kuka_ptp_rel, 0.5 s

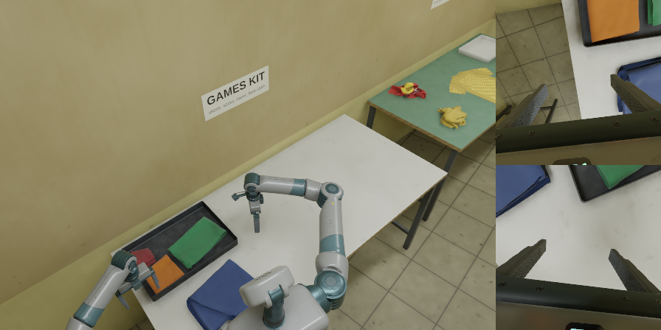R joints 90 43 -83 99 91 -97 -13, 626 -250 191, 0 0 -100, 93 -37 0, 128. L joints 93 62 -84 117 96 -98 64, 520 349 212, 0 0 -100, 15 -99 0, 128. Torso joints 693. Base. Camera -355 249 1625, 64 -32 -70, -49 -87 -6

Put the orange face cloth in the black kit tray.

END
